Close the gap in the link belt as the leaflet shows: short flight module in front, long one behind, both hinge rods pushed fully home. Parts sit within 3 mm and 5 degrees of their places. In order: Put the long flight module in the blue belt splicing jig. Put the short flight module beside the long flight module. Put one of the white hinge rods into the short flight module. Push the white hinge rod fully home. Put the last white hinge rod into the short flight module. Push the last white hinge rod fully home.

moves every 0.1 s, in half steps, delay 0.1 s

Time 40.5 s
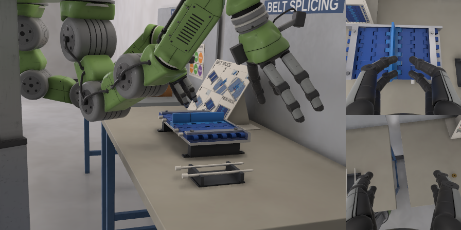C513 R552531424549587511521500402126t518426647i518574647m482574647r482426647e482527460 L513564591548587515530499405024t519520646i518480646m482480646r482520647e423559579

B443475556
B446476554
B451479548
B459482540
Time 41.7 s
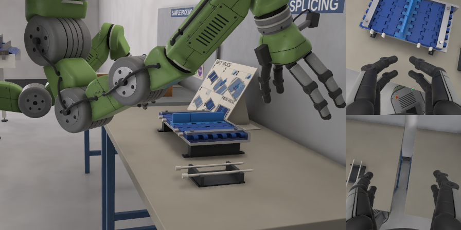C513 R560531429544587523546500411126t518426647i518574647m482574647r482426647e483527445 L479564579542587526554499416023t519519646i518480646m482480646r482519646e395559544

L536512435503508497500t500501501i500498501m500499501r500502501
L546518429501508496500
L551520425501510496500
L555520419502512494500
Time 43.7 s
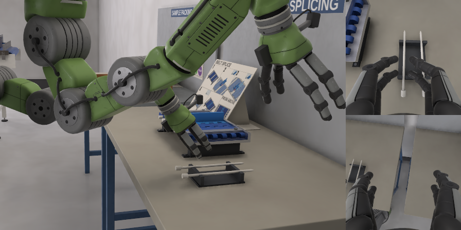C513 R560531428544587523546500411126t518426647i518574647m482574647r482426647e482527445 L522585519557580518530500405022t519519647i518481647m482481647r482519647e413557520

hold
hold
L505510503t500498499i500503499m500503499r500497499
L515522504t500492497i500511496m500511496r500489496
L521530506t500497499i500504499m500504499r500497499
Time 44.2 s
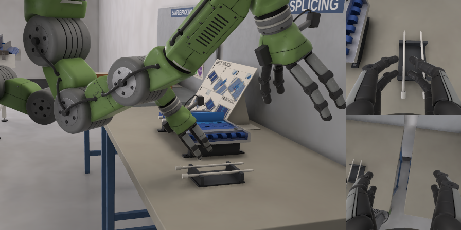C513 R560531428544587523546500411126t518426647i518574647m482574647r482426647e482527445 L524587519557580518530500405019t519518646i518482646m482482646r482517646e414557520

L523532506501502498500t500493498i500510497m500510497r500490497
L519530505t500501501i500500501m500499501r500501501
L515524504t500503502i500495502m500495502r500504502
Lr500507503
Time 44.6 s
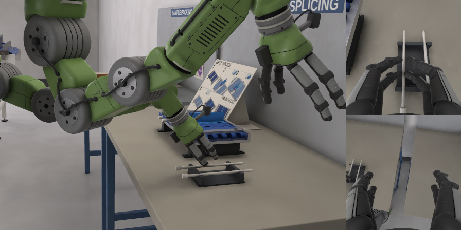C513 R560531428544587523546500411126t518426647i518574647m482574647r482426647e482527445 L529594520557580517529500404007t519513645i518490645m482490644r482511644e417556520

L498502499
hold
hold
L498498499
hold
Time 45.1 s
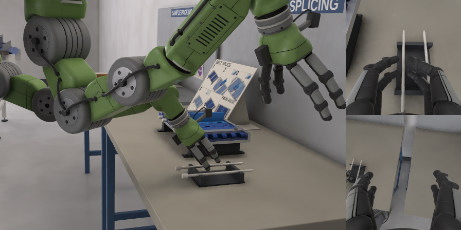C513 R560531428544587523546500411126t518426647i518574647m482574647r482426647e482527445 L530595520558580517529500404017t519516647i518483647m482484646r482516647e417555520

Lt500494500i500505500m500505500r500494500
hold
Lt500494500i500505500r500494500
Lt500494500i500505500m500505500r500494500
Lt500494500i500505500m500505500r500494500
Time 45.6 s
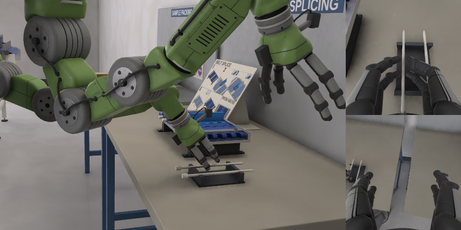C513 R560531428544587523546500411126t518426647i518574647m482574647r482426647e482527445 L530595520558580517529500404007t519511647i518488647m482488646r482511647e417555520

Lt500495500i500505500m500505500r500499500
Li500505500m500500499
Lt500497498i500504498m500505498r500493497
Lt500492495i500511494m500513494r500484493
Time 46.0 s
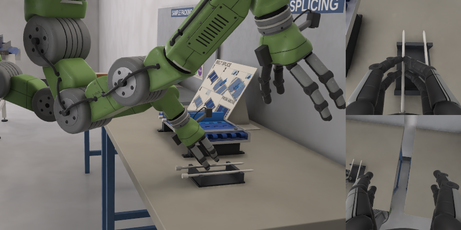C513 R560531428544587523546500411126t518426647i518574647m482574647r482426647e482527445 L530595520558580517529500404000t519505647i518492647m482490647r482510648e417555520

Lt500496498i500504497m500506498r500491497
hold
L496488501
L496474501
L492454506t500498499
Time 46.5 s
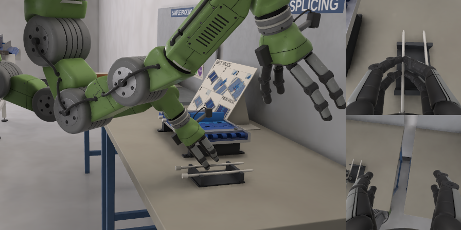C513 R560531428544587523546500411126t518426647i518574647m482574647r482426647e482527445 L530594520558580517529500404000t519505646i518492646m482490647r482509648e417555520

L484438514
L467436531
L445448550
L432460562
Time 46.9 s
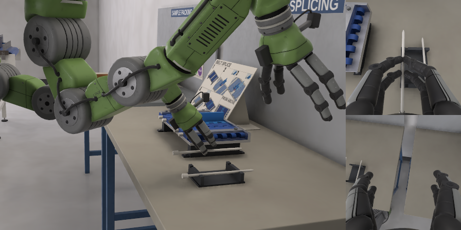C513 R560531428544587523546500411126t518426647i518574647m482574647r482426647e482527445 L526582524558580517529500404000t519505647i518492646m482490647r482509647e416555522

L428464568
L428468568
L428472568
L428480570
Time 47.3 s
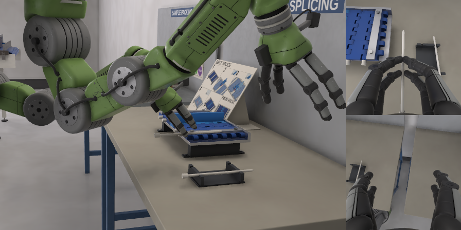C513 R560531428544587523546500411126t518426647i518574647m482574647r482426647e482526445 L512574538559579517529499404000t519505647i518492646m482490647r482509647e407561529

L427486572i500504499
L425494571
L425502571
L425510571
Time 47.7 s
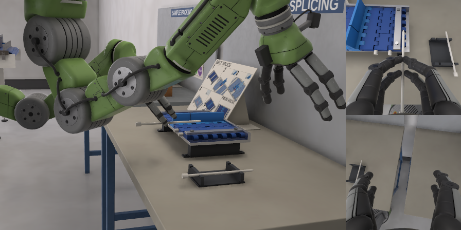C513 R560531428544587523546500411126t518426647i518574647m482574647r482426647e483526445 L496571553559579517529499404000t519505647i518492646m482490647r482509647e397566535

L425516571
L428520570
L430522568
L442524561
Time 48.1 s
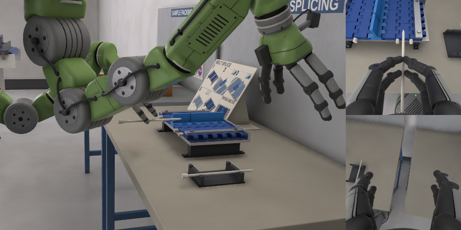C513 R560531428544587523546500411126t518426647i518574647m482574647r482426647e483527445 L481574568558579517529499404000t519505647i518492647m482490647r482509647e385571540

L463526552
L488524538
L508518523t500498498i500503498
L515512512
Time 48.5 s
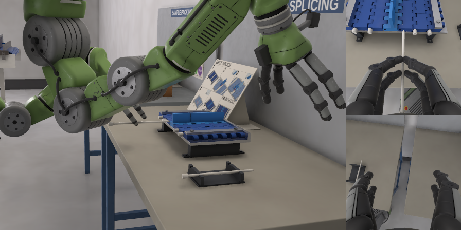C513 R560531428544587523546500411126t518426647i518574647m482574647r482426647e483527445 L473579579558580517529499404000t519505647i518492647m482490647r482509647e379574543

hold
Lt500498499
hold
hold
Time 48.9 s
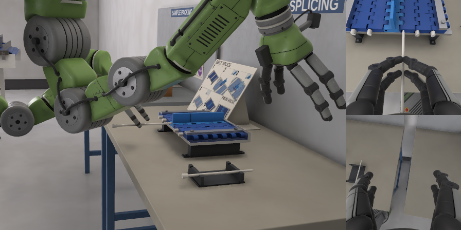C513 R560531428544587523546500411126t518426647i518574647m482574647r482426647e483527445 L475581581558580517529500404000t519505646i518492646m482490647r482509647e380574544

L498498499
hold
hold
hold
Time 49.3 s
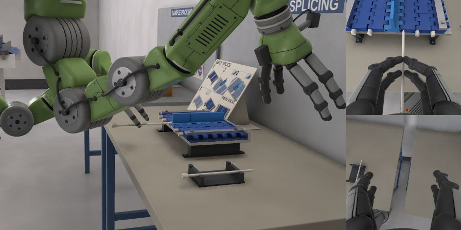C513 R560531428544587523546500411126t518426647i518574647m482574647r482426647e483527445 L475581581558580517529500404000t519505646i518492646m482490647r482509647e381574544

hold
hold
L497506503
L497514510
L500514508
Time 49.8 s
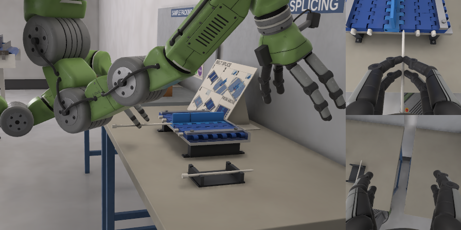C513 R560531428544587523546500411126t518426647i518574647m482574647r482426647e483527445 L475582582558580517529500404000t519505646i518492646m482490647r482509647e380575544

L505508505i500504499
L507504504
L506504502t500497499
L508502502500500500500
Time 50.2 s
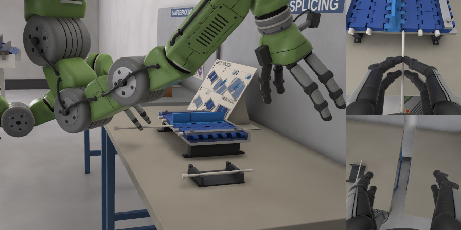C513 R560531428544587523546500411126t518426647i518574647m482574647r482426647e483527445 L477584583558580517529500404000t519505646i518492646m482490647r482509647e381575545

L508498502
L504498501
hold
hold
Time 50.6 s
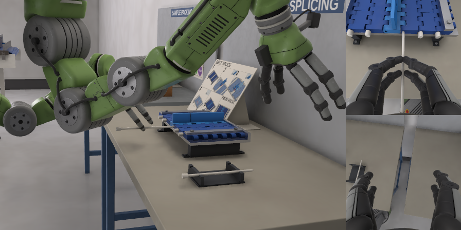C513 R560531428544587523546500411126t518426647i518574647m482574647r482426647e483527445 L478585583557580517529500404000t519505646i518492646m482490647r482509647e382574545

hold
L511498505t500498499
L528498510
L540498513
L544498514
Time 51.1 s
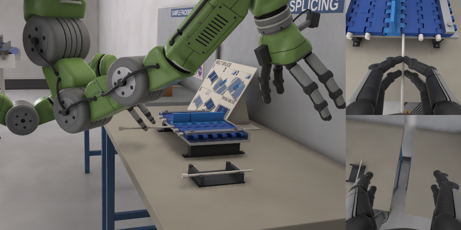C513 R560531428544587523546500411126t518426647i518574647m482574647r482426647e483527445 L482585585557580517529500404000t519505646i518492646m482490647r482509647e385573546

L544498512
L543498511
L538496512
L530498510
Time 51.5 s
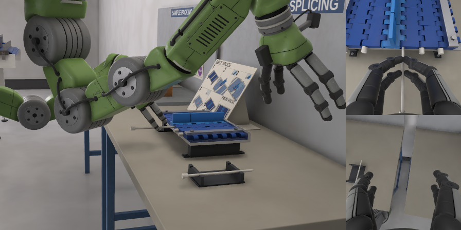C513 R560531428544587523546500411126t518426647i518574647m482574647r482426647e483527445 L492585588557580517529500404000t519505646i518492646m482490647r482509647e393569549

L515498504
hold
hold
hold
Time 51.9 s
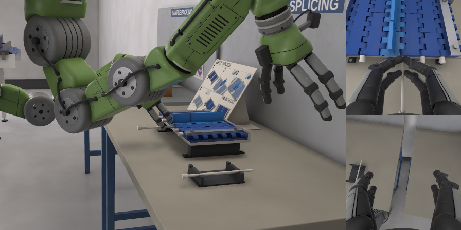C513 R560531428544587523546500411126t518426647i518574647m482574647r482426647e483527445 L496585589557580517529500404000t519505646i518492646m482490647r482509647e396567550

hold
L498498499i500503499r500493497
Lt500502500i500499500m500503499r500497498
Lt500509500i500493500m500496499r500504499
Lt500513500i500489500m500492499r500509499
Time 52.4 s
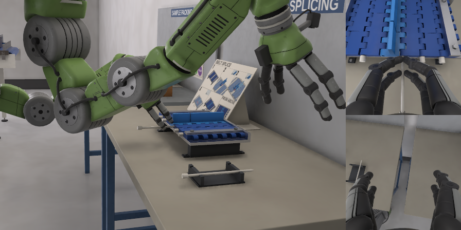C513 R560531428544587523546500411126t518426647i518574647m482574647r482426647e483527445 L496585589557580517529500404000t519506646i518492646m482490647r482509647e396567550

Lm500492500r500510500
Lr500507500
hold
Lm500499500
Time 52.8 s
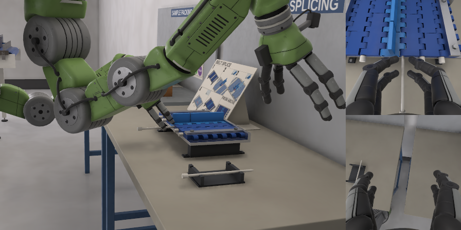C513 R560531428544587523546500411126t518426647i518574647m482574647r482426647e483527445 L496585589557580517529500404020t519518646i518482646m482482646r482518647e396567550

L494498498
L481498495
L463498490
L439500482
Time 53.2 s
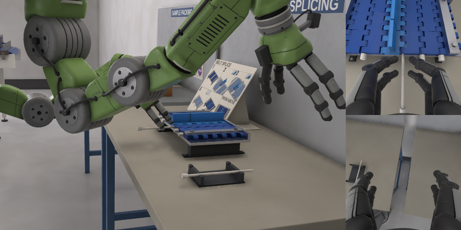C513 R560531428544587523546500411126t518426647i518574647m482574647r482426647e483527445 L494585588558580517529500404022t519519646i518481646m482481647r482519646e395568550

L422500475
L408500471
L404502470
L418514466499500504500
